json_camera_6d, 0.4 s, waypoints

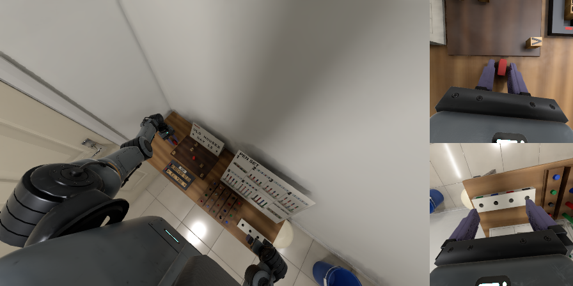R 207 498 699, 0 36 93, -80 -56 22, 94. L -288 -7 1023, 35 65 68, -72 64 -25, 29. Base. Head 37 69. Camera 970, 0 -36 -93
{"right": {"position": [0.207, 0.498, 0.699], "rotation": [-0.602, 0.745, -0.288, -0.798, -0.561, 0.217], "gripper": 0.094}, "left": {"position": [-0.288, -0.007, 1.023], "rotation": [0.596, 0.404, -0.694, -0.725, 0.644, -0.247], "gripper": 0.029}, "base": [0.000, 0.000, 0.000], "head": [0.646, 1.201]}

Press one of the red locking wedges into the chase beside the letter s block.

{"right": {"position": [0.207, 0.498, 0.699], "rotation": [-0.602, 0.745, -0.288, -0.798, -0.561, 0.217], "gripper": 0.094}, "left": {"position": [-0.288, -0.008, 1.023], "rotation": [0.596, 0.405, -0.693, -0.724, 0.644, -0.247], "gripper": 0.008}, "base": [0.000, 0.000, 0.000], "head": [0.645, 1.201]}
